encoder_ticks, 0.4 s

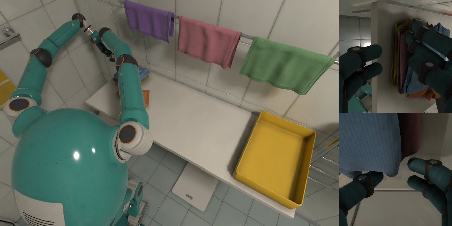R joints 133 8 -103 33 98 -85 -16, 667 47 928, 33 -27 -91, 42 90 -12, 27, tips 0 -23 145, 12 22 146, -12 22 147. L joints 109 53 -60 45 -59 89 -84, 669 160 974, -2 -65 -76, -23 -74 63, 30, tips 0 24 146, 12 -23 147, -12 -23 146. Torso joints 384. Base. Camera -203 -448 1667, 58 17 -79, 26 -97 -2
3565,2143,878,2419,3159,1083,1866,27,0,-23,145,12,22,146,-12,22,147,3284,2650,1368,2563,1381,3058,1090,30,0,24,146,12,-23,147,-12,-23,146,384,0,0,2048

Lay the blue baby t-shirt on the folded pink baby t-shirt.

3560,2147,877,2426,3155,1088,1871,27,0,-22,145,12,21,147,-12,21,147,3284,2650,1368,2563,1381,3058,1089,30,0,24,146,12,-23,147,-12,-23,147,384,0,0,2048
